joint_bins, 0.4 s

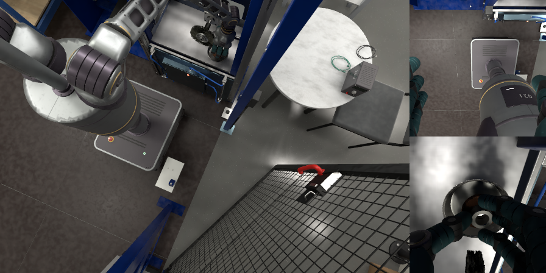R joints 1 102 -64 63 -101 -50 -67, 674 -409 82, -5 11 -99, -99 -13 3, 35, tips 0 -25 231, 37 12 230, 0 39 237, -37 12 231. L joints -76 -8 -60 144 -34 52 130, 355 189 706, 0 0 -100, 0 -100 0, 202, tips 0 120 232, 37 -117 235, 0 -117 235, -37 -117 235. Torso joints 280. Camera -96 -615 1538, 12 4 -99, 39 -92 1

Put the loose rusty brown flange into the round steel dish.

135 136 126 111 125 129 139 26 128 128 128 128 127 128 128 127 127 128 128 128 128 128 128 128 128 128 128 255 128 128 128 128 128 128 128 128 128 128 128 128 128
